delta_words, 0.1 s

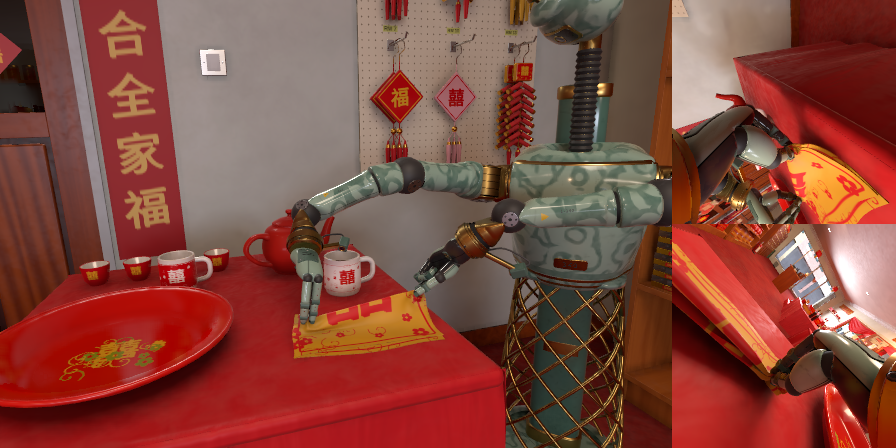R -54 294 616, -10 96 -28, 13 -26 -96, 0, tips 11 31 104, 18 38 104, 4 38 105. L 137 284 680, -69 64 -34, 27 -20 -94, 0, tips 9 -35 103, 14 -43 105, 6 -38 52. Camera 327, -1 22 98, 100 3 0

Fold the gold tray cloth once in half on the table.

R left 2 down 6 away 9 tipaway 4t506534481i497478486m501488493 L left 2 down 8 away 9 tipaway 1 cw 1 tipleft 2t505485494i502515493m500499500
